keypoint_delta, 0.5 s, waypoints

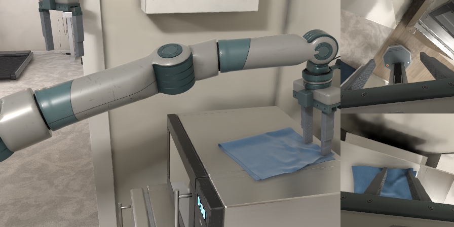R 382 425 792, 16 99 2, 32 -3 -95, 56. L -327 234 1053, 0 100 0, 83 0 -56, 128. Camera 442, 0 39 92, 100 0 0

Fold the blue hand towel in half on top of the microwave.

R509503477488502535511501467 L500500500
